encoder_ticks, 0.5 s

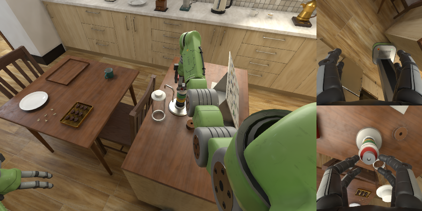R joints 27 45 25 38 131 138 -56, 616 -451 203, 3 6 -100, -92 38 0, 44, tips 18 -30 146, 18 30 147, -18 29 147, -18 -29 146. L joints 18 -36 95 58 70 -159 142, 416 307 202, 0 0 -100, 0 -100 0, 126, tips 18 74 147, 18 -74 147, -18 -74 147, -18 74 147. Torso joints 834. Base. Head -28 50. Camera 102 -37 796, 57 -30 -77, -47 -88 0
2354,2560,2328,2485,3542,3619,1414,44,18,-30,146,18,30,147,-18,29,147,-18,-29,146,2255,1633,3129,2713,2845,234,3661,126,18,74,147,18,-74,147,-18,-74,147,-18,74,147,834,0,0,2048,1729,2616

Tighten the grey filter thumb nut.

2354,2539,2424,2368,3515,3617,682,44,18,-30,146,18,31,147,-18,29,147,-18,-29,146,2255,1636,3118,2719,2841,239,3657,126,18,74,147,18,-74,147,-18,-74,147,-18,74,147,837,0,0,2048,1731,2616
